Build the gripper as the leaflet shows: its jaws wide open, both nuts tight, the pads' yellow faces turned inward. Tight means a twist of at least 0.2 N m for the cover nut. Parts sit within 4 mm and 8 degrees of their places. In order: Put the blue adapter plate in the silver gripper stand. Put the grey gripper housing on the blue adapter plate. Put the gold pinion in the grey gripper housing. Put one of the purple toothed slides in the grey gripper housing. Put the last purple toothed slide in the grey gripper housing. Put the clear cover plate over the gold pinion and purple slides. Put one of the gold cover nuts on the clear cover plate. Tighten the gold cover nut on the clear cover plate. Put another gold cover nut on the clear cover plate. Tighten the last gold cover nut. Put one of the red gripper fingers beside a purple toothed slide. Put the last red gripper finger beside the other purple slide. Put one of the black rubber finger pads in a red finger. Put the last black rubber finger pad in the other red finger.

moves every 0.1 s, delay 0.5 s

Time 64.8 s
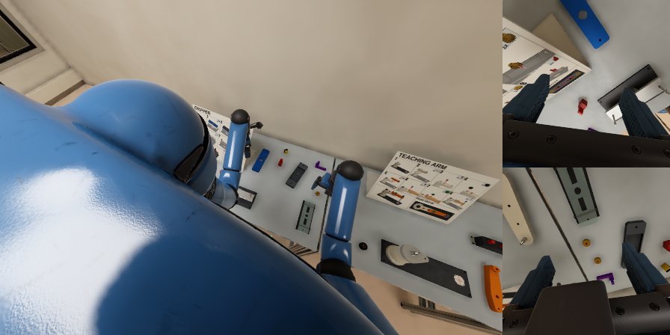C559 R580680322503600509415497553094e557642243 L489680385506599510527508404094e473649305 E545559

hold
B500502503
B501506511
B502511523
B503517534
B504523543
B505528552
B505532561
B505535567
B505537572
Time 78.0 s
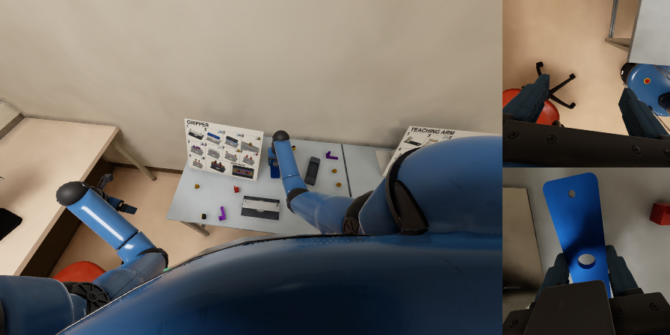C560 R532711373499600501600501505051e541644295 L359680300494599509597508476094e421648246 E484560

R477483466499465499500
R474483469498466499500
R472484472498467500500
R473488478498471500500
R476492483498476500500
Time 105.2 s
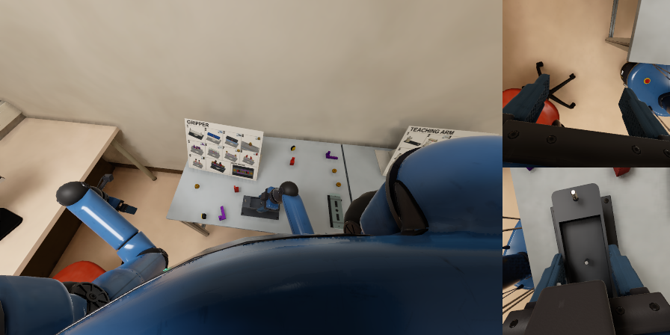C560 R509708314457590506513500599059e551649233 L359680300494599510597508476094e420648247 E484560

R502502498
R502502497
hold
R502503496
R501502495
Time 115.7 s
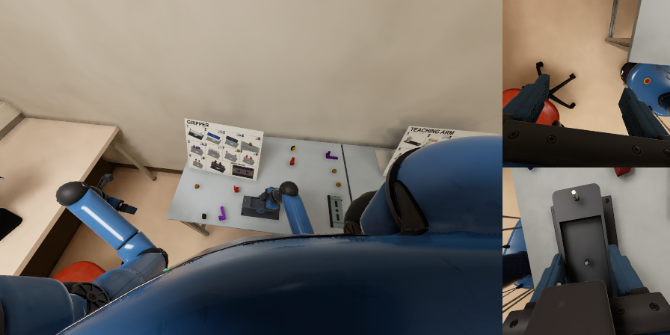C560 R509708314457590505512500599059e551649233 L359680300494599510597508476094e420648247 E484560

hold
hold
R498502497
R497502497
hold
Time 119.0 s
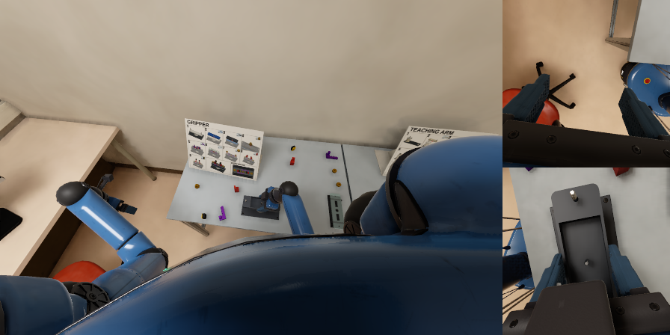C560 R509708314457590506514500599059e552649233 L359680300494599510597508476094e421648247 E484560

R500499500500500500500
hold
hold
hold
hold
R500500500500500500514
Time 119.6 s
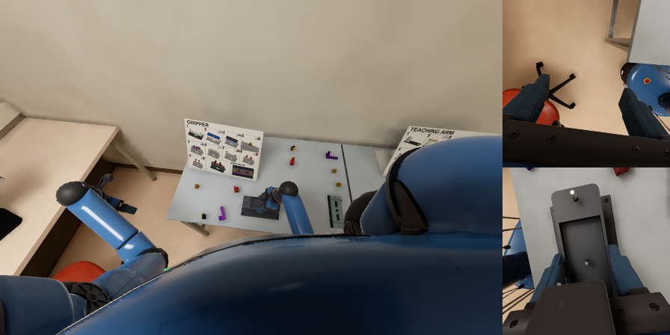C560 R509708314457590506513500599059e552649233 L359680300494599510597508476094e421648247 E484560

R500500500500500500510
hold
hold
hold
hold
hold
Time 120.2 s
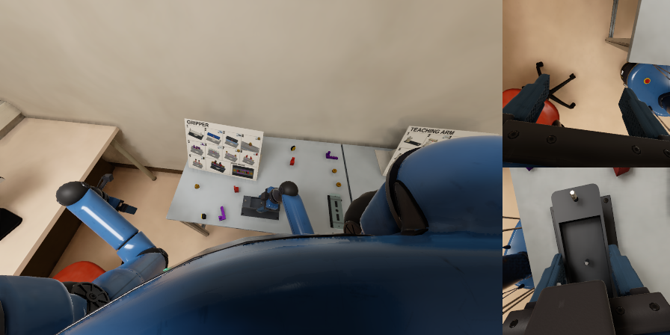C560 R509708314457590505513500599059e551649233 L359680300494599510597508476094e421648247 E484560

hold
R505493500 L509502505502502499460
R511486501 L519505511504504497460
R513480501 L527508516506506496460
R514477501500501499500 L534509520508508495500
R519474505501504498500 L541511524510509494460
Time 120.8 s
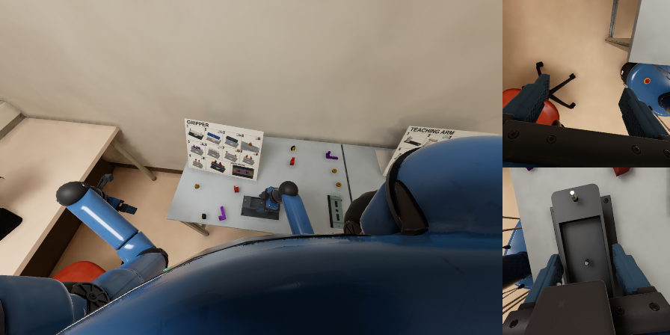C560 R509708314457590505513500599069e551649233 L359680300494599510597508476094e421648247 E484560

R526473511502506496500 L544513527511509493461
R533475519503508493500 L546513528511509493500
R537479526505510490500 L546514528512508493500
R538483531506511489500 L545516529512506493500
R538486532507511489500 L544517529511505493500
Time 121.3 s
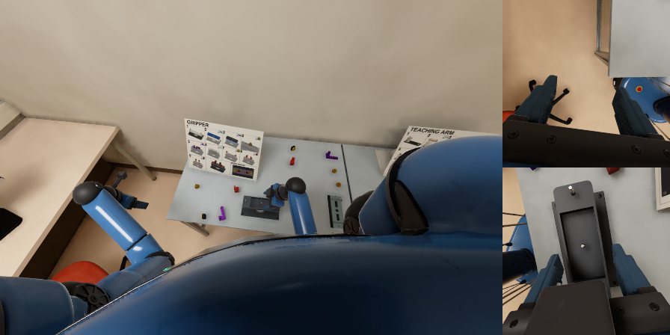C560 R517697315458591508516499599069e548649231 L375684310504597522594504465061e427650243 E484560

R538488532509511489500 L541519529510504494500
R538489532510511489500 L537521527509503495500
R536490531509511489500 L529521523507502496500
R533491530509510490500 L521520519504500497500
R529493527509508492500 L513518514502500498500
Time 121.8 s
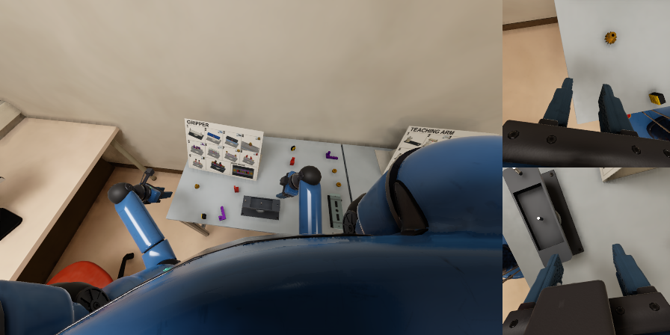C560 R534686327475594521531488594069e545650237 L398692324519590538589501454036e434652239 E484560

R525494522508506493500 L507514510
R519495517506504494500 L503507505
R514496512504503496500
R507498507
R502499502501501499500 L500500500
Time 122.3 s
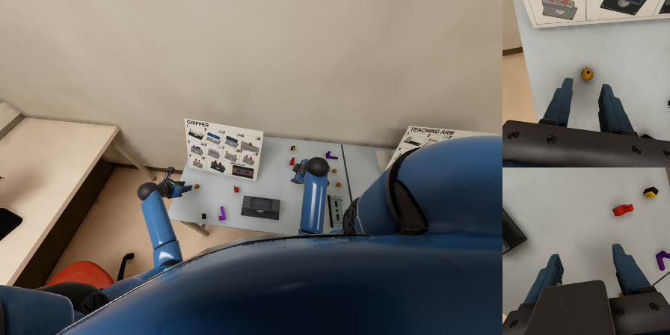C560 R554681344498592539544465583069e544652245 L415703337527583548587500450036e437652238 E484560

hold
hold
L503506503
L506512506
L507515508501499500500
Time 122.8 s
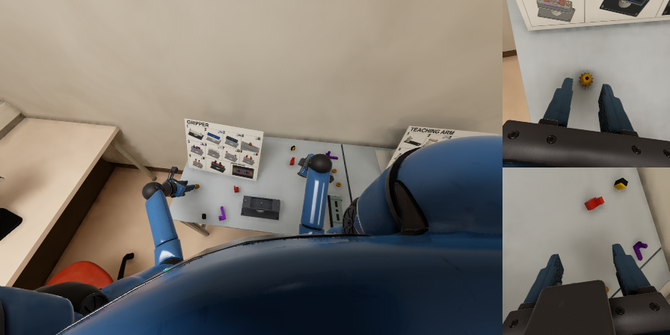C560 R562679351507588546546456577069e544652249 L416706339528583548587500450036e436652240 E484560

L507517509
L506517510
L506515510
L504512507
L503508504
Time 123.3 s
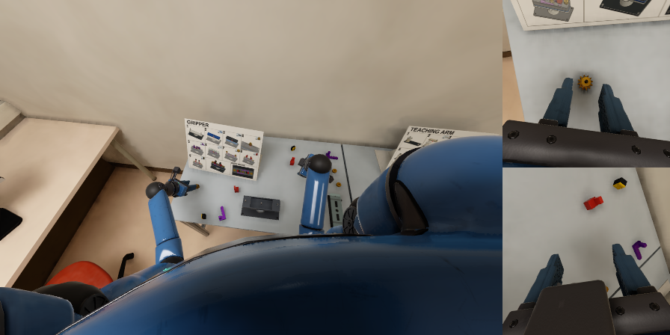C560 R562679351508588547546455577069e544652249 L418710341528583548587500450036e436652241 E484560

L502504502
hold
hold
L499500500500500500463
hold
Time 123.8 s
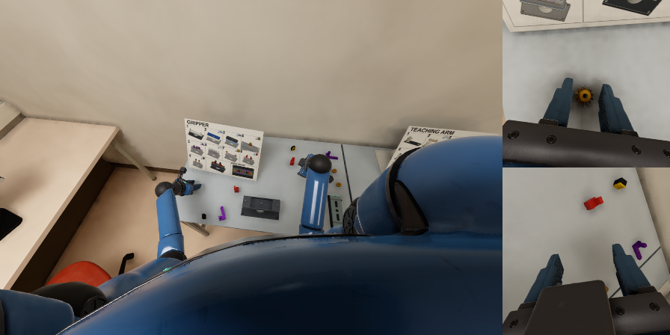C560 R562679351508588547546455577069e544652249 L421718345528583549587500451036e435651245 E484560

L500499500
hold
hold
hold
hold
hold
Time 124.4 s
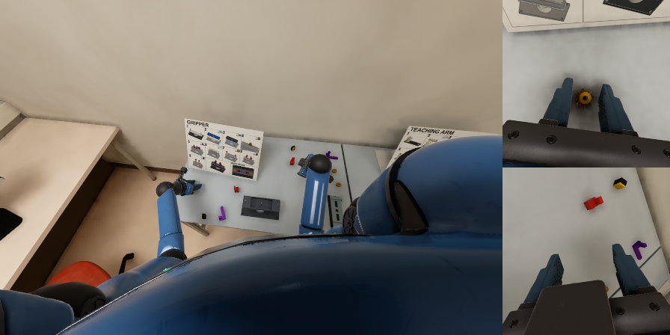C560 R562679351508588547546455577069e544652249 L421719346528583549587500451036e435651246 E484560

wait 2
L500491500
L500481500
L503474499500502501500
L509471497501504501500
L520470493501505501500
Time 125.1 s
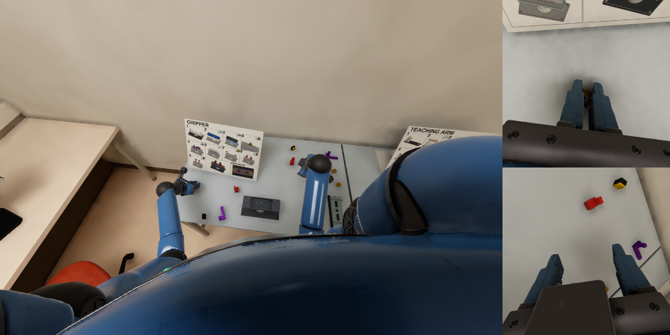C560 R562679351508588547546455577069e544652249 L421718346528583549587500451013e435651245 E484560

L531472489500506501500
L540476487499506501500
L545480485499507500500
L547483484500507499500
L548486484500507499500
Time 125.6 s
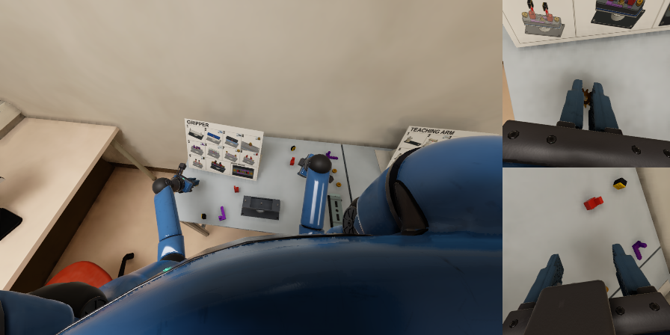C560 R562679351508588547546455577069e544652249 L424706345528583549585502448013e436651243 E484560

L549488484500508499500
L549489484500508500500
L549490484500508500500
L550491483500508499500
L550493483500508499500
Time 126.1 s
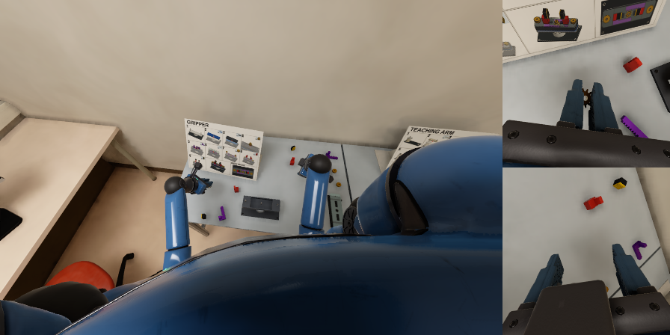C560 R562679351508588547546455577069e544652249 L447695337532584544578502438013e441653233 E484560

L550494483500509499500
L550496484500509499500
L549498484500508499500
L548501484500507499500
L546505485500506498500
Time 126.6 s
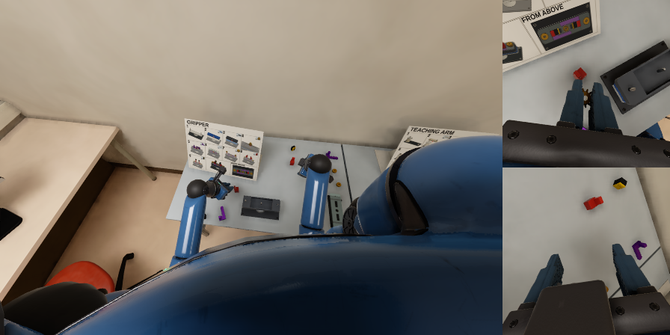C560 R562679351508588547546455577069e544652249 L474689328538584539569503427013e442653227 E484560

L537511488500504498500
L527515491499502498500
L516517495
L508515498
L502509500500499499500
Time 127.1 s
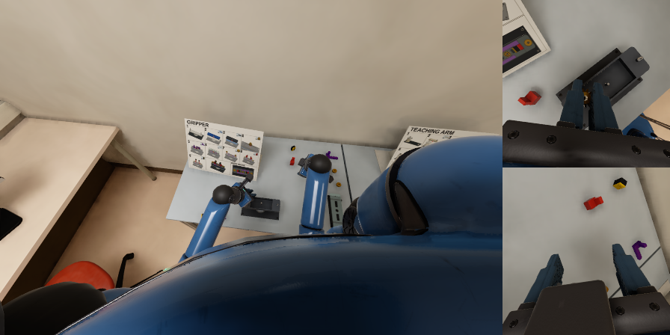C560 R562679351508588547546455577069e544652249 L501688318544583533557502418013e441653227 E484560

L500502500
hold
hold
L500500500
L501501500
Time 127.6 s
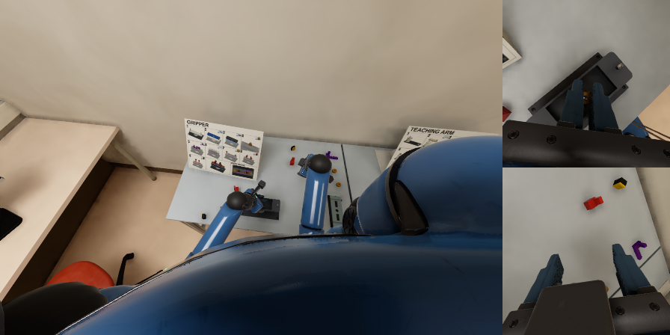C560 R562679351508588547546455577069e544652249 L512696315547583531555501416013e442653229 E484560

L501503501500501500500
L500504501
L500504500
L500504499
L500505499
L500505500
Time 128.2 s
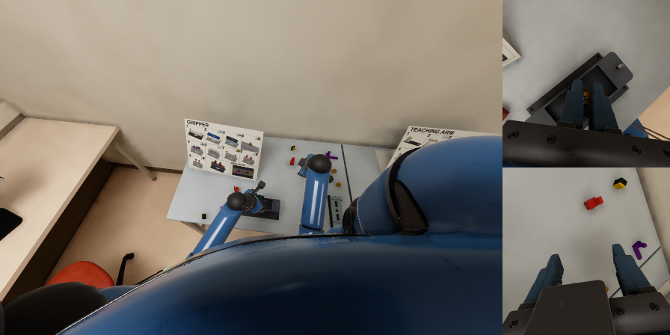C560 R562679351508588547546455577069e544652249 L512697315547582532555500417013e442653229 E484560

L500505500
L500505500
L500505500
L500505500
L500504500
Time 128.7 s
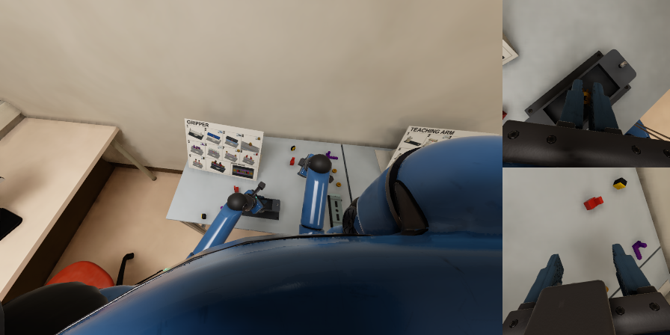C560 R562679351508588547546455577069e544652249 L512700315547582531555500416013e442653229 E484560

L500504500
L500504500
L500503500
hold
hold
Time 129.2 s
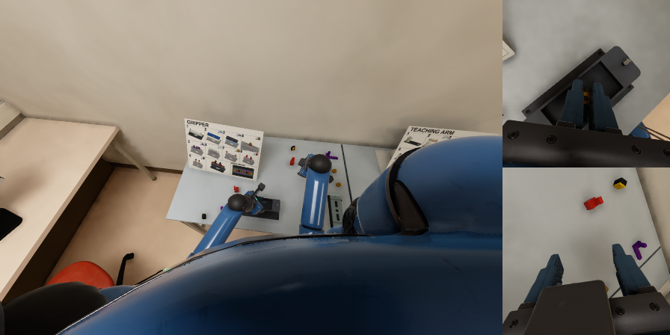C560 R562679351508588547546455577069e544652249 L512703315547582531555500416013e442653229 E484560

L500500500
hold
hold
hold
L500500500500500500514
L500500500500500500510
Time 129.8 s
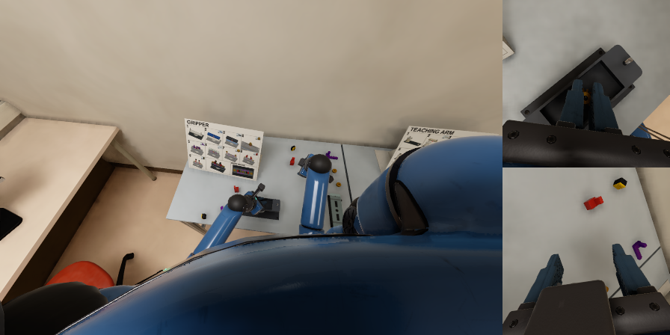C560 R562679351508588547546455577069e544652249 L512703315547582531555500416013e442653229 E484560

hold
hold
hold
hold
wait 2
L496493497
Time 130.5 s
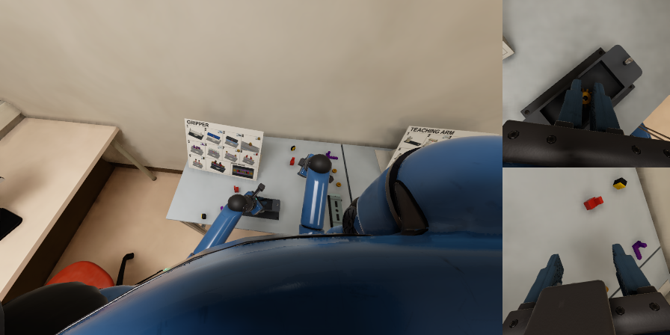C560 R562679351508588547546455577069e544652249 L512703315547582531555500416023e442653229 E484560

L491485494
L487481493
L483479493499499501500
L474476495498497502500
L465476497498494503500
L458477500498492504500
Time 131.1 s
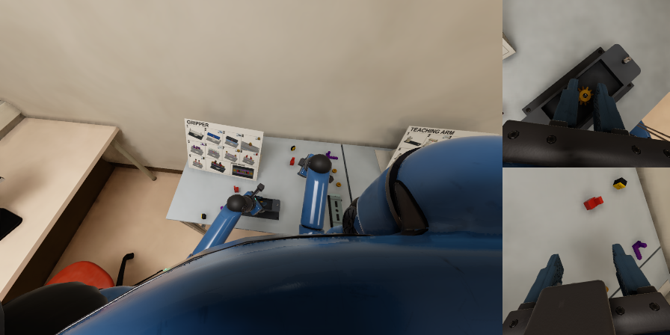C560 R562679351508588547546455577069e544652249 L511701314547582531555500416023e441653228 E484560

L453479503497490505500
L450481506497489505500
L449482507497488505500
L449483507497487505500
L448484508497486505500
